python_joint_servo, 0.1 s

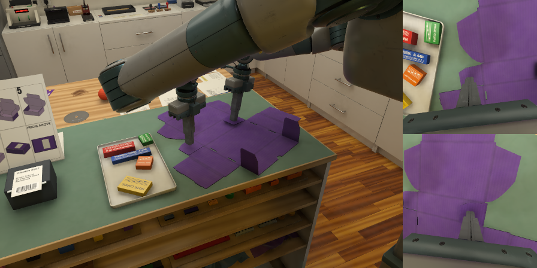R joints 54 16 -74 64 -114 71 -148, 672 -59 21, -3 20 -98, 21 -96 -20, 0. L joints 56 31 -84 85 -119 76 -111, 617 181 35, 0 1 -100, 22 -98 0, 0. Torso joints 932. Base. Camera -184 626 662, 71 -44 -55, -54 -84 -3
right.servo_j([0.940, 0.284, -1.299, 1.125, -1.990, 1.244, -2.585])
right.gripper.move(0.000)
left.servo_j([0.978, 0.543, -1.458, 1.489, -2.084, 1.329, -1.942])
left.gripper.move(0.000)
torso.move(0.932)
base.move(0.000, 0.000, 0.000)

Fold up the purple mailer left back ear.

right.servo_j([0.932, 0.274, -1.302, 1.105, -1.990, 1.235, -2.597])
right.gripper.move(0.005)
left.servo_j([0.955, 0.636, -1.457, 1.511, -2.074, 1.282, -2.002])
left.gripper.move(0.005)
base.move(0.000, 0.000, -0.001)
